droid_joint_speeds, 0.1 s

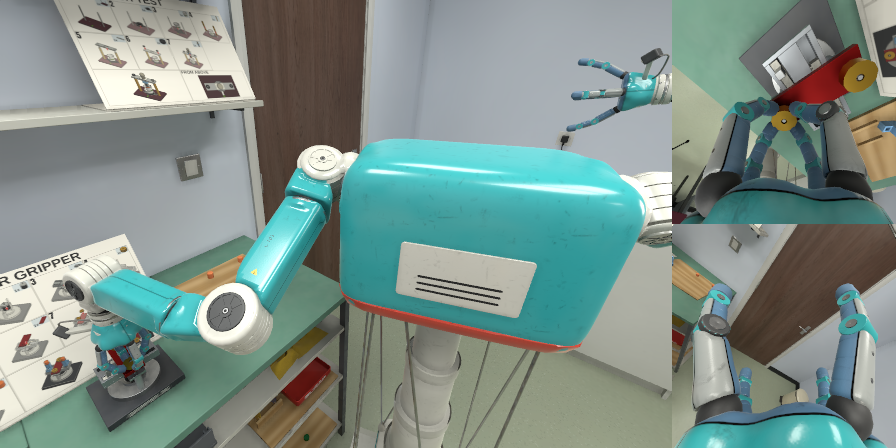R joints 43 56 20 120 -64 74 -90, 363 -235 620, 31 94 -14, 94 -33 -8, 126, tips 0 -73 123, 72 0 123, 0 72 123, -72 0 123. L joints -59 11 79 93 -121 96 -8, -271 613 116, 0 0 -100, 20 98 0, 21, tips 0 17 123, 17 0 123, 0 -18 122, -18 0 123. Torso joints 589. Base. Camera -559 65 668, 85 28 -45, 31 -95 1

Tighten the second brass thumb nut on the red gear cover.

[-0.01, -0.01, 0.00, 0.01, 0.00, 0.00, -0.01, 0.00, 0.000, 0.000, 0.000, 0.000, 0.000, 0.000, 0.000, 0.000, 0.000, 0.000, 0.000, 0.000, 0.00, 0.00, -0.02, -0.01, 0.01, -0.02, -2.11, 0.95, 0.000, 0.000, 0.000, 0.000, 0.000, 0.000, 0.000, 0.000, 0.000, 0.000, 0.000, 0.000, 0.004, 0.000, 0.000, 0.00]
